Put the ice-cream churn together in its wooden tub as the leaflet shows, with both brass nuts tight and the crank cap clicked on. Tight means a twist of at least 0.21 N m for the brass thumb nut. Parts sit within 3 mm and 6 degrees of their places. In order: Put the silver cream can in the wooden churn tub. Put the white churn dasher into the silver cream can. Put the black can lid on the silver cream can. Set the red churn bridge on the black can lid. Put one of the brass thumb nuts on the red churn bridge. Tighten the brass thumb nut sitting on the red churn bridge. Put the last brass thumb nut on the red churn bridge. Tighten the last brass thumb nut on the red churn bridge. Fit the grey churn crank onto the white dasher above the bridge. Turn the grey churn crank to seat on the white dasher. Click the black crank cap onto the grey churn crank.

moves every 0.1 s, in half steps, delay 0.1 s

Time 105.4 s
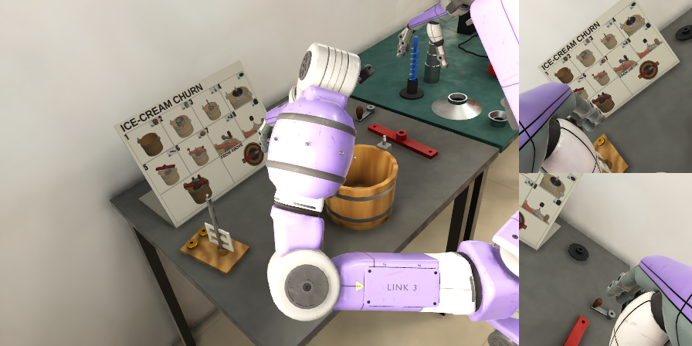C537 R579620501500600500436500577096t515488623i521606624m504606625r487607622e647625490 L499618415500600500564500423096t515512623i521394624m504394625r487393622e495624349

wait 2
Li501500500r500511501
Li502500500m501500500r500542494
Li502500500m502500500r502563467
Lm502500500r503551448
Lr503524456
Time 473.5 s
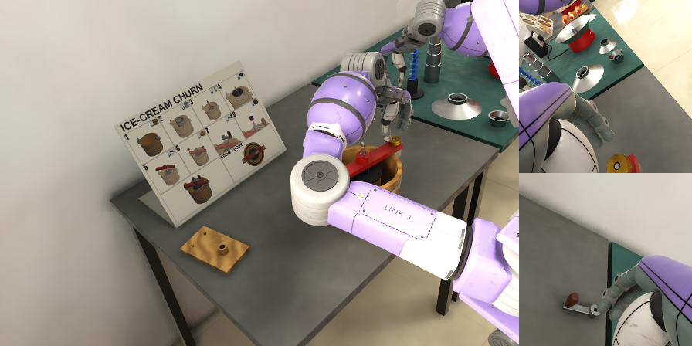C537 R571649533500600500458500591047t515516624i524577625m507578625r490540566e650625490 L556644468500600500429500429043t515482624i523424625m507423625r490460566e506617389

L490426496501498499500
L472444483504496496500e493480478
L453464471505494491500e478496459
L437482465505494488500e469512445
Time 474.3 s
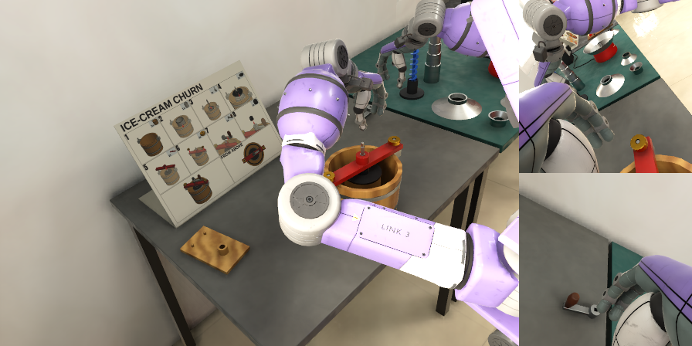C537 R571649533500600500458500591047t515516624i524577625m507578625r490540566e650625490 L537631457512599507436513424043t515482624i523424625m507423625r490460566e499619373

L435500462505492488500
L436502463505492488500e485520443
L435502465506494487500e489516444
L433502463508494488500e491520448
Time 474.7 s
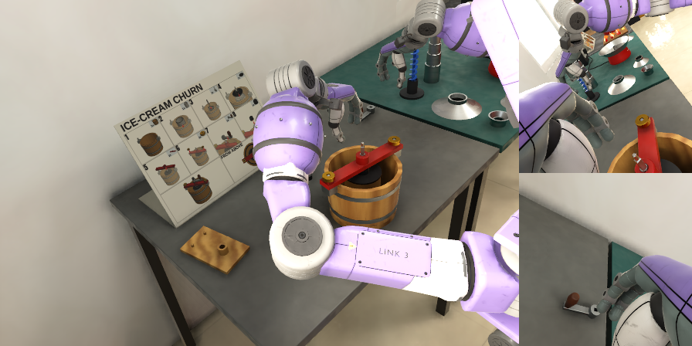C537 R571649533500600500458500591047t515516624i524577625m507578625r490540566e650625490 L524631449520597513442522422043t515482624i523424625m507423625r490460566e495624361

L433502461508494488500
L434502459505492488500
L436500460508492488500
L437512465511492485500
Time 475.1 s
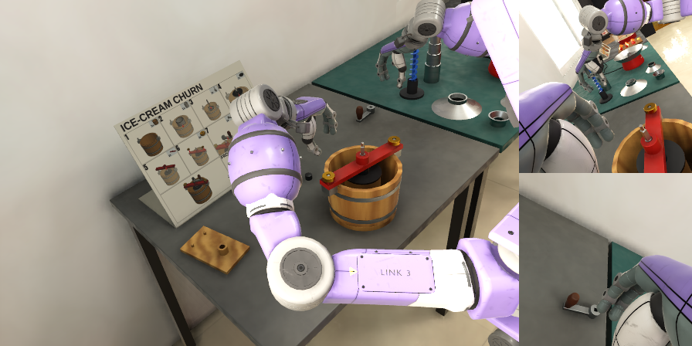C537 R571649533500600500458500591047t515516624i524577625m507578625r490540566e650625490 L510631441528594520449532420043t515482624i523424625m507423625r490460566e494629351

L442526472511494483500
L448536480512494481500
L454542485515494481500e503530464
L458546486515494481500
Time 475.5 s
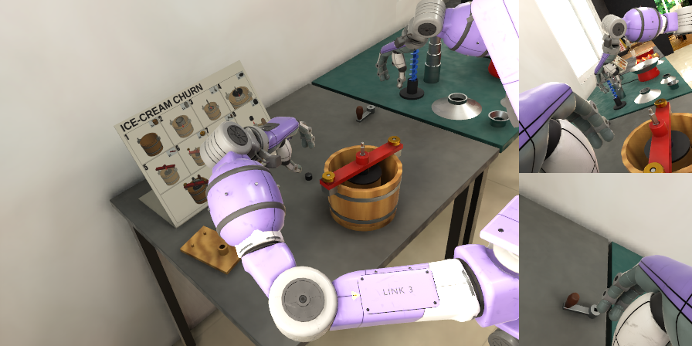C537 R571649533500600500458500591047t515516624i524577625m507578625r490540566e650625490 L499638437539587530458546422043t515482624i523424625m507424625r490460566e494636343

L462544485516494482500
L464544486516494482500
L464542486516496482500
L463542488518496484500
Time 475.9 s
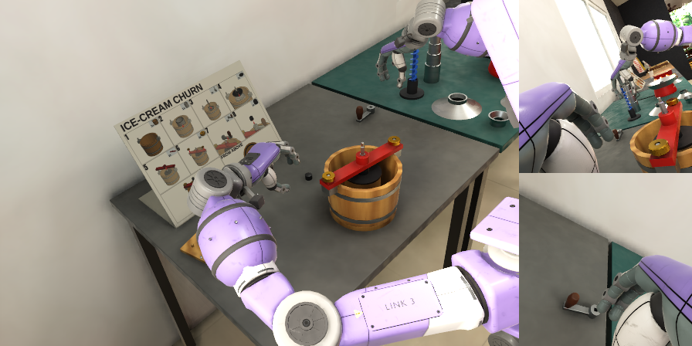C537 R571649533500600500458500591047t515516624i524577625m507578625r490540566e650625490 L491646434549577542468560427043t515482624i523424625m507424625r490460566e495643338

L465542487516496485500e506540497
L471534490514496488500e506540503
L480522492508498491500
L490512496504500496500
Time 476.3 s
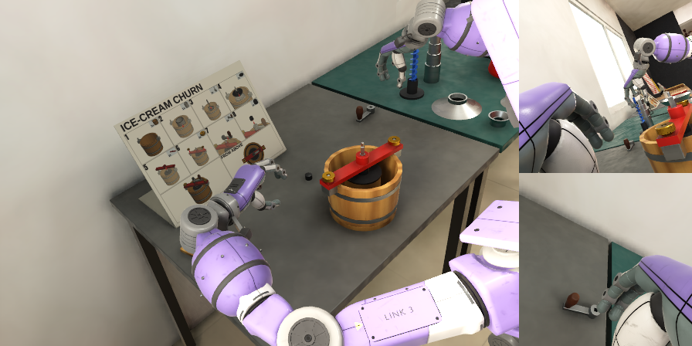C537 R571649533500600500458500591047t515516624i524577625m507578625r490540566e650625490 L485653432554567550475570433043t515482624i523424625m507424625r490460566e496650338

hold
hold
L500500500500500500500
R499502501
R498508511t500505500i499498500m500498500r500500499
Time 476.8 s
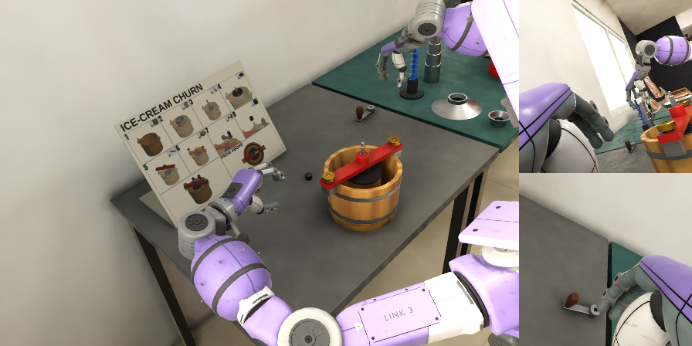C537 R571649533500600500458500591047t515516624i524577625m507578625r490540566e650625490 L485654432555567551476571433043t515482624i523424625m507424625r490460566e496650338

R495516523t500502500i500499500r501500500
R490526537500502500500t500506500i500497500m500497500r500500499
R488532549t500499500i500500501m499500500r500500501
R490534553m500501500
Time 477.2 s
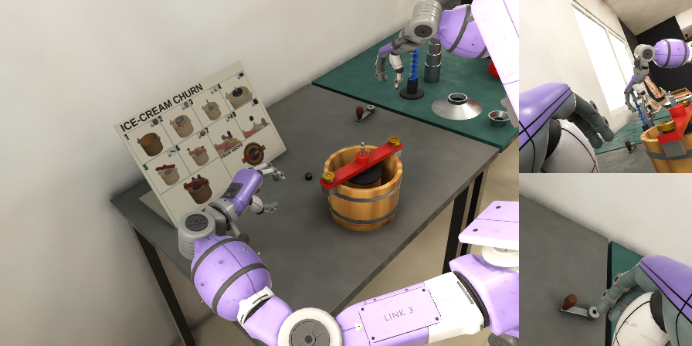C537 R569653539500600499459501591040t515520624i524575625m506575625r490540565e646627490 L485654432555567551476571433043t515482624i523424625m507424625r490460566e496650338

R491536551501502501500i500501500m500501500
R491536551501504501500
R488536552
R487538550
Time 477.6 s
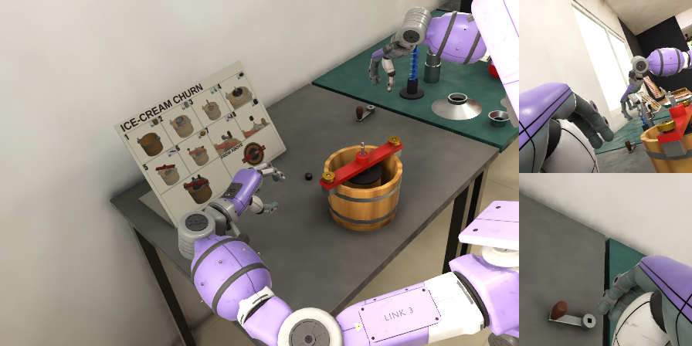C537 R567662552500600499460501592044t515518624i524576625m506576625r490540566e639629490 L485654432555567551476571433043t515482624i523424625m507424625r490460566e496650338

R487538550503502500500
R487538553503504500500
R488536552
R488528543501502501500
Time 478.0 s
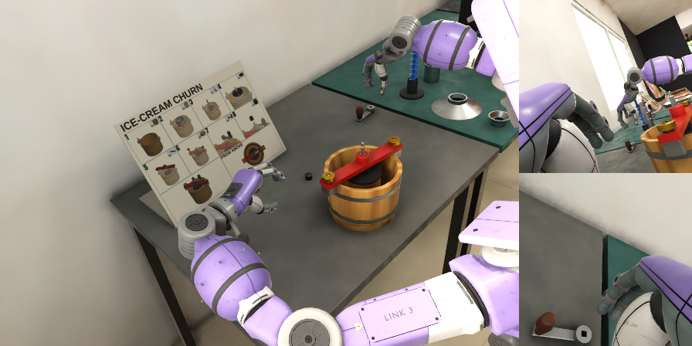C537 R565670562500600500462500592044t515517624i524576625m506576625r490540566e627632488 L485654432555567551476570433043t515482624i523424625m507424625r490460566e496650338

R490518532
R495510517
hold
hold
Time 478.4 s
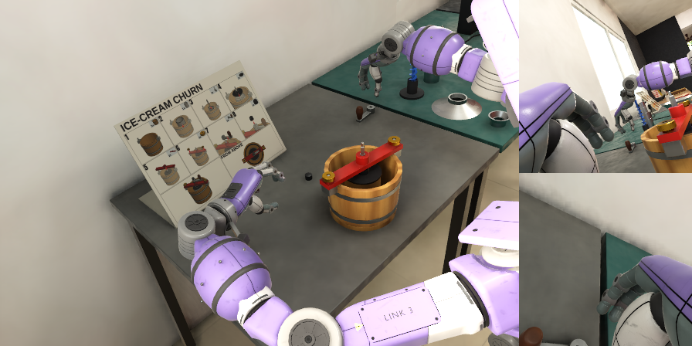C537 R563673567500600500462500593044t515517624i524576625m506576625r490540566e619632486 L485654432555567551476571433043t515482624i523424625m507424625r490460566e496650338

hold
hold
hold
R500508500
R500516500
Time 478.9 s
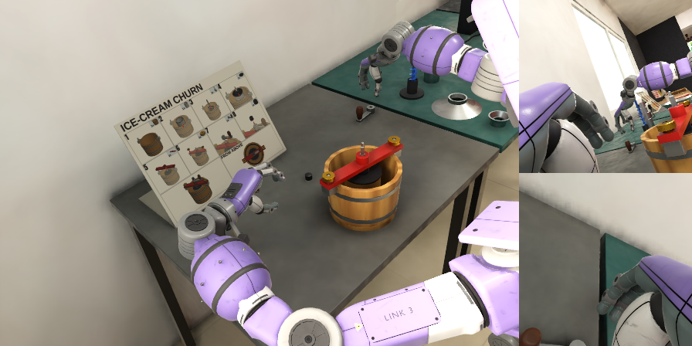C537 R563673567500600500462500593044t515517624i524576625m506576625r490540566e620632486 L485654432555567551476571433043t515482624i523424625m507424625r490460566e496650338

R500528500
R499534501
R499538499
R497540497
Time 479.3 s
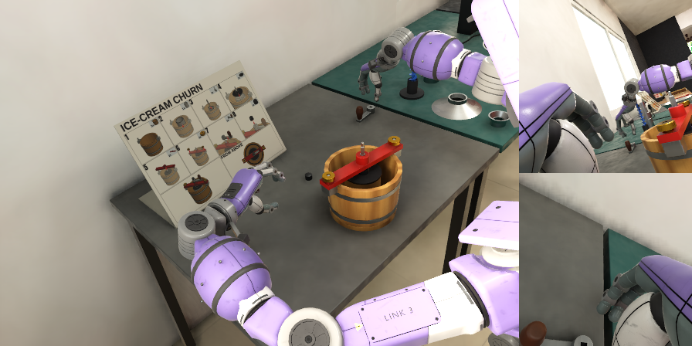C537 R563679567500600500463500593044t515517624i524576625m506576625r490540566e620635486 L485654432555567551476571433043t515482624i523424625m507424625r490460566e496650338

R499540499
R500534500
R500528500
R501520501
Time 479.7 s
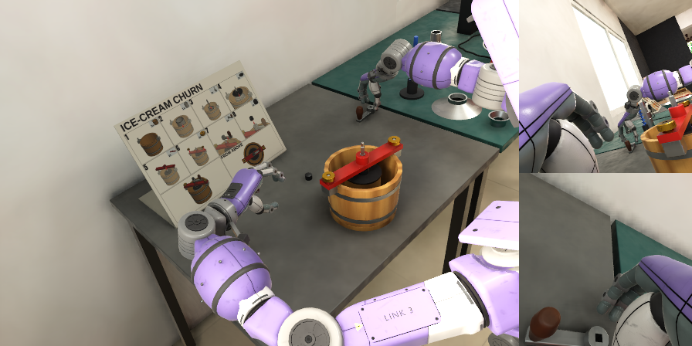C537 R563687566500600500462500593044t515517624i524576625m506576625r490540566e620639486 L485654432555567551476571433043t515482624i523424625m507424625r490460566e496650338

R500512500
hold
hold
hold
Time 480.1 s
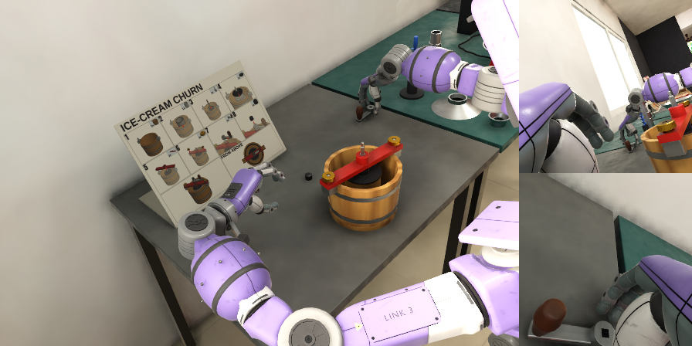C537 R563689567500600500462500593044t515517624i524576625m506576625r490540566e620640486 L485654432555567551476571433043t515482624i523424625m507424625r490460566e496650338

hold
Rt500503500i500497500m500497500
Rt500508500i500492500m500492500
Rt500512500i500488500m500488500
Rt500511500i500488500m500488500
Rt500508500i500495500m500495500
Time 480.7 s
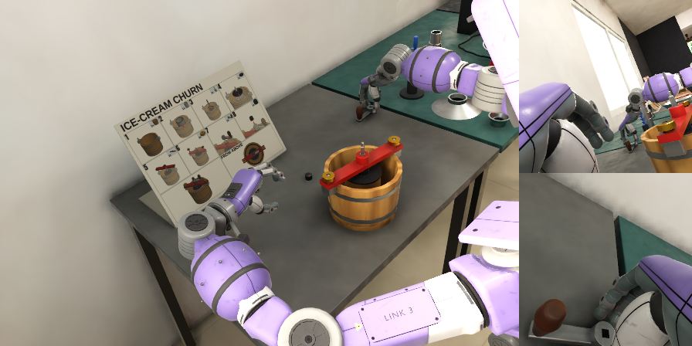C537 R563689567500600500462500593021t515528624i524563625m506565626r490540566e620640486 L485654432555567551476571433043t515482624i523424625m507424625r490460566e496650338

Rt500499500m500499500
Rt501514495i499494497m500492496r500500498
Rt503529488i498486495m499485493r500500497
Rt504536483i497483493m499481491
Rt503532486i497485494m499483492r500500497
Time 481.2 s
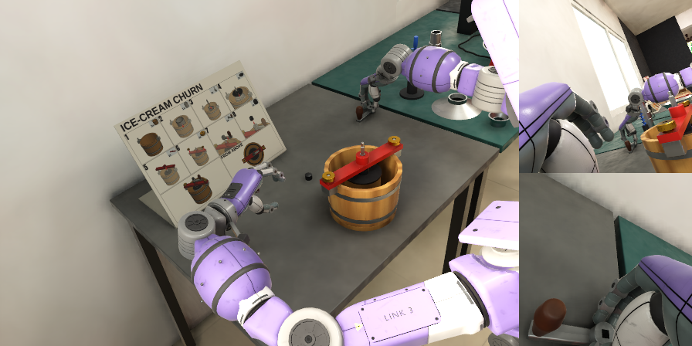C537 R563689567500600500462500593017t516531623i524561624m506564625r490540564e620640486 L485654432555567551476571433043t515482624i523424625m507424625r490460566e496650338

Rt502525491i498488496m499485494r500500497
Rt502523491
Rt502523492i499489497m500486495r500500497
Rt501521493i498490497m500487495
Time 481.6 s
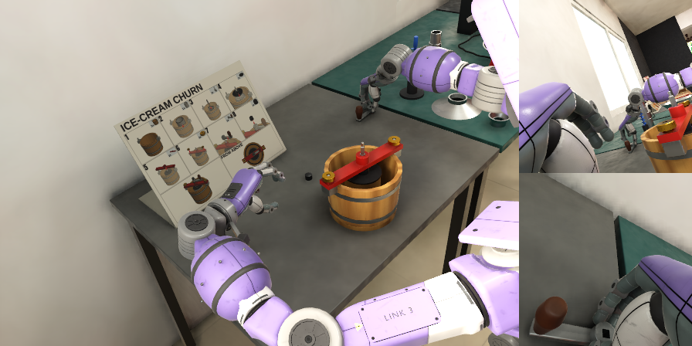C537 R563689567500600500462500593017t516531624i524561625m505564625r490540561e620640486 L485654432555567551476571433043t515482624i523424625m507424625r490460566e496650338

Rt501519493i498491497m500488495r500501497
R500496500t501517494i498492497m499489495r500501497
R500484500t501516495i499493498m500490496
R501466499t501517495r500501498
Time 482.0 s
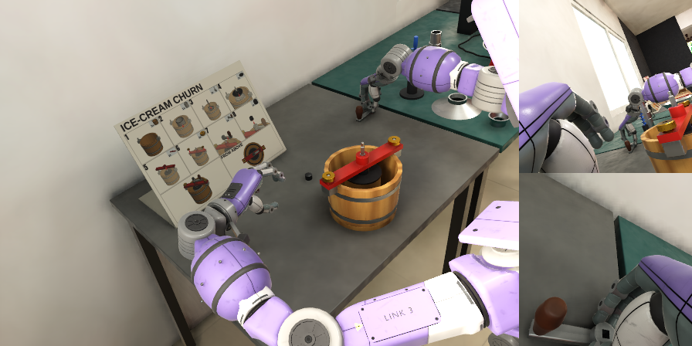C537 R563687567500600500462500593018t516530624i523561625m506564625r490541557e620639486 L485654432555567551476571433043t515482624i523424625m507424625r490460566e496650338

R500448494t501519494i499492498m500490496
R498432487
R495432473499498499500
R493436461499494499500t501522492i498491496m499488495r500501500
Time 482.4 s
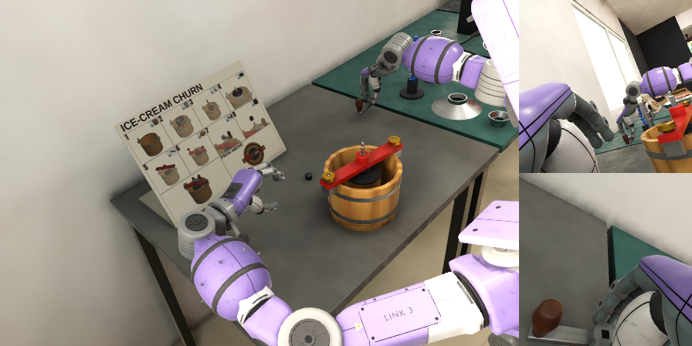C537 R562675564500600500462500592018t515530624i524561625m506564625r490542556e624633487 L485654432555567551476571433043t515482624i523424625m507424625r490460566e496650338

R491444448500492500500t501524491i498490496m499487494
R490448440500492500500t501525491
R490452434499490501500t502526490i499489496m500486494
R491452432497490500500t502527490i499488496
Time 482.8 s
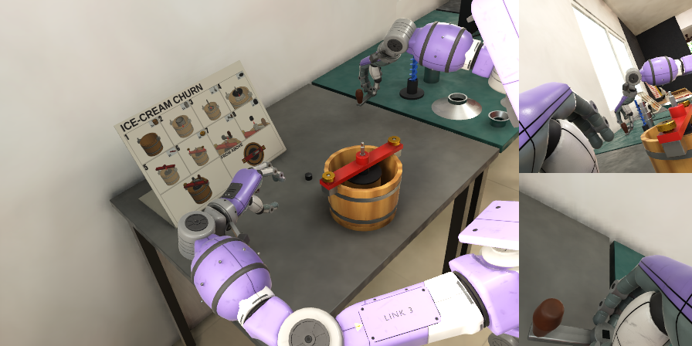C537 R561665553500600501457499590017t515530624i523561625m505564625r490543556e634630489 L485654432555567551476571433043t515482624i523424625m507424625r490460566e496650338

R490454434497490500500t502527489
R487454437499490499500
R489454438499490499500t502526490i497490496
R491452438497492500500t501524491
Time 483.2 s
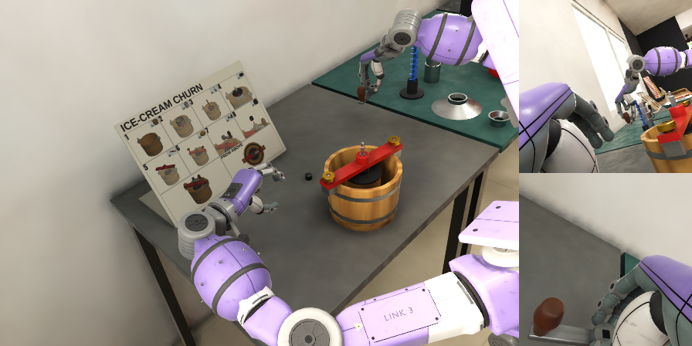C537 R558655539500600501451499587016t515531623i525560625m506564625r490543556e638626490 L485654432555567551476571433043t515482624i523424625m507424625r490460566e496650338

R491454438497492500500i498491497m500486494
R490454440500490500500t501523492m500487494
R489454438500490500500t501522492i498491497
R487452437499490501500i498492497
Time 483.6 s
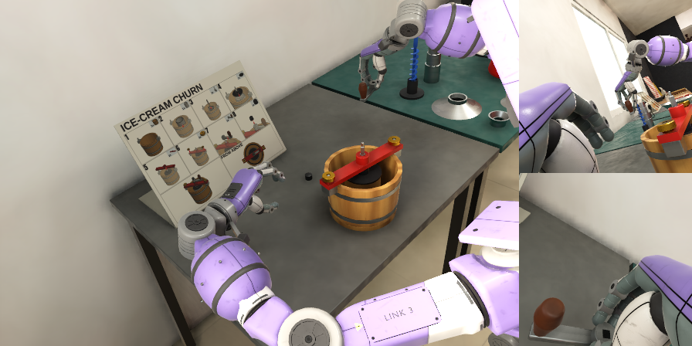C537 R556645526500600501445499584016t515531624i524560625m506564625r490543556e639622489 L485654432555567551476571433043t515482624i523424625m507424625r490460566e496650338

R486454436499490499500t501521493m500487495
R487454437499490499500
R489454438499490499500
R490456437500490500500
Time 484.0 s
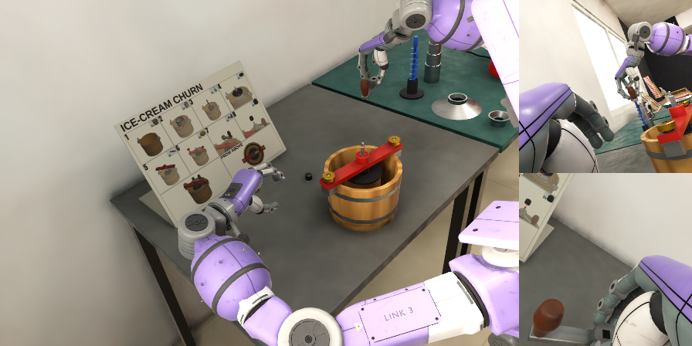C537 R554635513500600500439500579017t515530624i524560625m506564625r490543556e637617488 L485654432555567551476571433043t515482624i523424625m507424625r490460566e496650338

R487468434500490500500
R483478430497490500500
R478488426499490499500
R475492426500490500500
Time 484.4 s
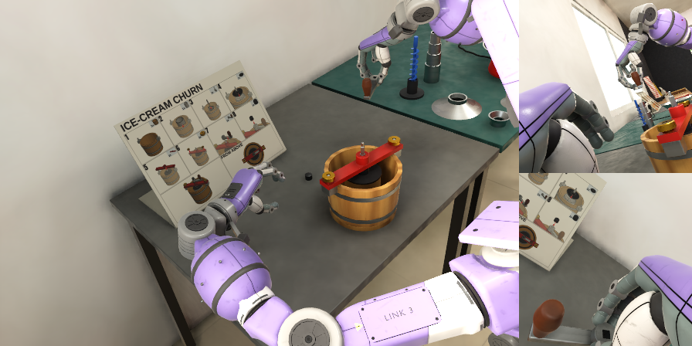C537 R550629496500600500433500574017t515530624i524560625m506564625r490543556e634613486 L485654432555567551476571433043t515482624i523424625m507424625r490460566e496650338

R474496428500490500500
R475496426499490501500
R474496422497490500500
R474496425499490499500
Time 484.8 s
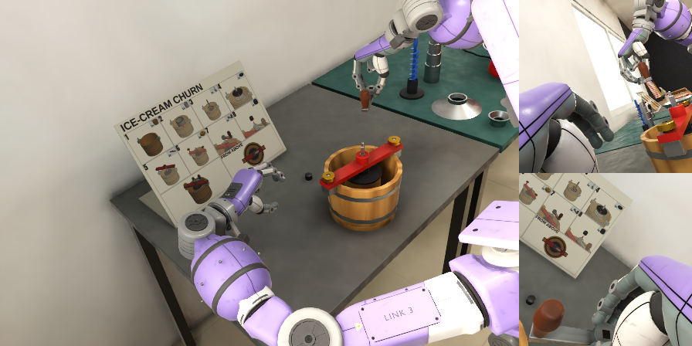C537 R545628482500600500428499570017t515530624i524560625m506564625r490543556e628611484 L485654432555567551476571433043t515482624i523424625m507424625r490460566e496650338

R477498425500488500500
R477500425500488500500
R477502427500490500500
R476502432500490500500
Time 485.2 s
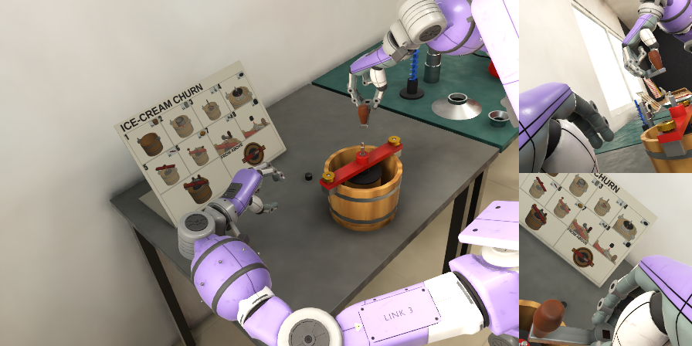C537 R540628466500600500423500563017t515530624i524560625m506564625r490543556e620609481 L485654432555567551476571433043t515482624i523424625m507424625r490460566e496650338

R480500444497492500500
R485500457497494500500
R493500478
hold
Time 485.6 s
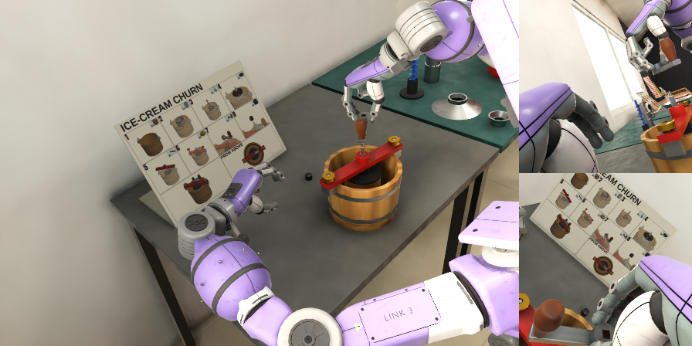C537 R536628455500600500420500559017t515530624i524560625m506564625r490543556e615608479 L485654432555567551476571433043t515482624i523424625m507424625r490460566e496650338

hold
hold
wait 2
R499498501
hold
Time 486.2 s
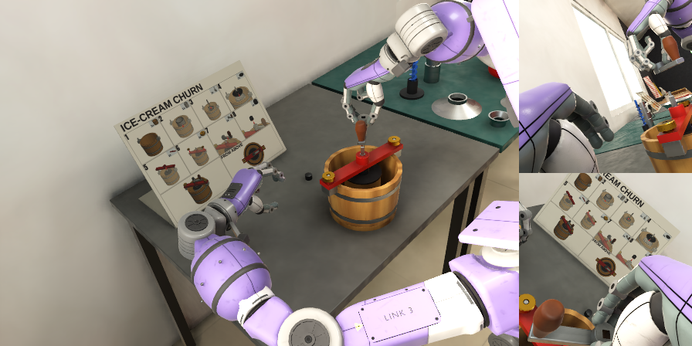C537 R536628455500600499420500559017t515530624i524560625m506564625r490543556e615608479 L485654432555567551476571433043t515482624i523424625m507424625r490460566e496650338

R500500500
hold
Rt502522492m500487494
hold
R499506501
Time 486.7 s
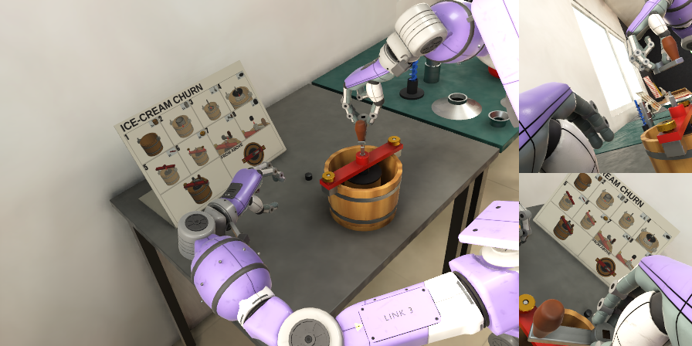C537 R536628455500600500420500559017t515530624i524560625m506564625r490543556e615608479 L485654432555567551476571433043t515482624i523424625m507424625r490460566e496650338

R499514501499500501500
R500524500497500503500
R501530501497500503500t503523492m499486494
R501534501497498503500
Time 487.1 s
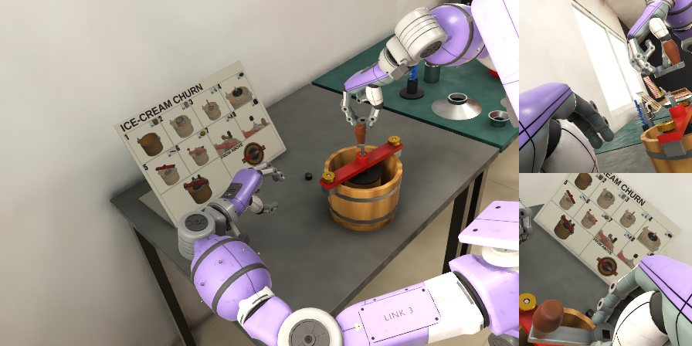C537 R536632455499600498420500559017t515530624i524560625m507564625r490543556e616611480 L485654432555567551476571433043t515482624i523424625m507424625r490460566e496650338

R500532500496498504500
R499526499
R499520499497500503500
hold
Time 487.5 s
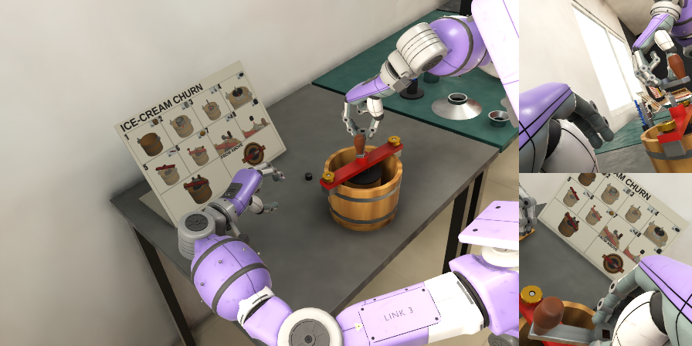C537 R535638455496600496419499559017t516530624i524560625m506564625r490543556e617615482 L485654432555567551476571433043t515482624i523424625m507424625r490460566e496650338

R501502501
hold
hold
R500500497499496499500
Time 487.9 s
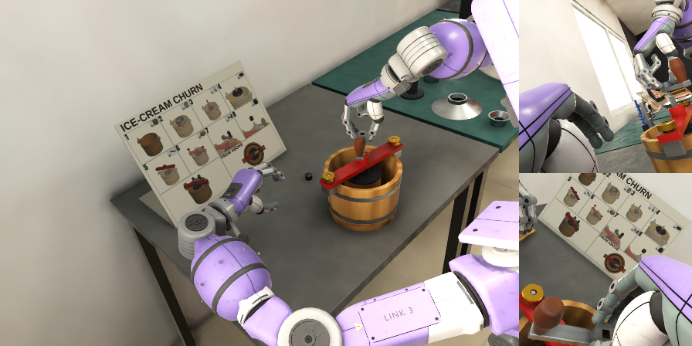C537 R535639455496600496419499559017t516530624i524560625m506564625r490543556e618615482 L485654432555567551476571433043t515482624i523424625m507424625r490460566e496650338

R500498494499494499500
R498498496497494500500
hold
hold
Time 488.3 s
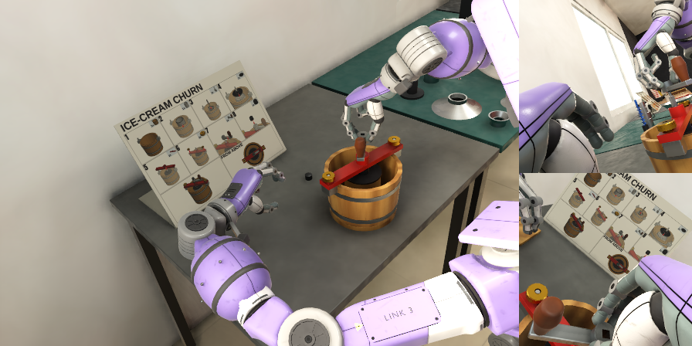C537 R535639454496600494417500556017t516530624i524560625m506564625r490543556e618616483 L485654432555567551476571433043t515482624i523424625m507424625r490460566e496650338

hold
R501500499t501522492i498491497
hold
R500502500
R500506500
